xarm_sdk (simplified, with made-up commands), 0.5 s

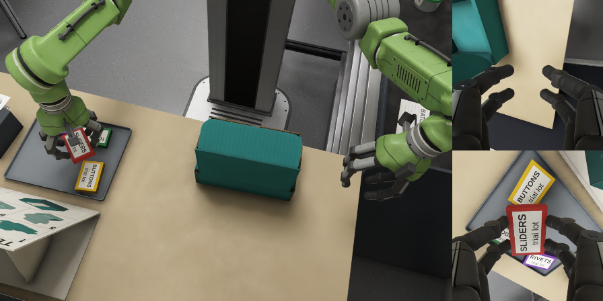R 572 -245 87, 5 -5 -100, 72 -69 7, 44, tips 19 -30 146, 18 30 146, -18 30 146, -18 -30 146. L 523 362 150, 14 -34 -93, 8 94 -33, 36, tips 19 26 146, 18 -26 147, -18 -27 147, -18 26 147. Base. Camera 886 173 841, -45 -11 -88, -27 96 2
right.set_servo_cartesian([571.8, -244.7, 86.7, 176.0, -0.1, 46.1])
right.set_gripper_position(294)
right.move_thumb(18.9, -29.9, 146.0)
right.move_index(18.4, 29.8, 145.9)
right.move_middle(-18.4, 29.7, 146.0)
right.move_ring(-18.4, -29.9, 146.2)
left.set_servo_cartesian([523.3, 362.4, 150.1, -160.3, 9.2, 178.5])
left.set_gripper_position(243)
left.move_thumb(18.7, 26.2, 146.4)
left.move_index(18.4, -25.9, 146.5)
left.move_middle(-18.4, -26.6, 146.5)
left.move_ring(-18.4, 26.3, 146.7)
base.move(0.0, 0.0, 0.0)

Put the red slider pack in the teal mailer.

right.set_servo_cartesian([512.5, -144.6, 99.2, 175.2, -0.1, 65.9])
right.set_gripper_position(193)
right.move_thumb(18.8, -6.3, 138.0)
right.move_index(18.4, -4.8, 132.9)
right.move_middle(-18.4, -3.8, 132.9)
right.move_ring(-18.4, 4.2, 133.1)
left.set_servo_cartesian([523.6, 362.7, 149.9, -160.3, 9.2, 178.5])
left.set_gripper_position(242)
left.move_thumb(18.3, 26.1, 146.6)
left.move_index(18.4, -25.7, 146.7)
left.move_middle(-18.4, -25.6, 146.1)
left.move_ring(-18.4, 26.2, 146.8)
base.move(0.0, 0.1, 0.0)
